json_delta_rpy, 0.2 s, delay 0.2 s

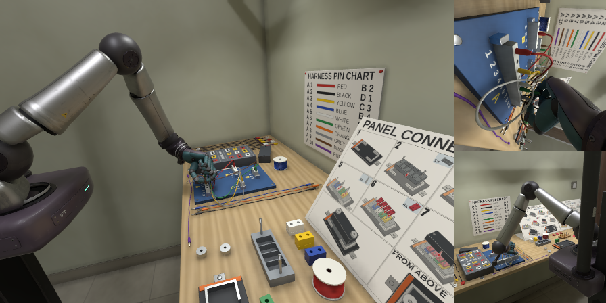R 484 162 57, 0 -83 -56, 100 0 0, 0, tips 17 38 106, 19 54 109, 7 46 63, -10 43 55, -22 42 50. Base. Camera 482 -495 405, 13 93 -35, 98 -18 -12

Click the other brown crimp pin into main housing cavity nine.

{"arm": {"position": {"x": -0.4, "y": 3.0, "z": -0.9}}}
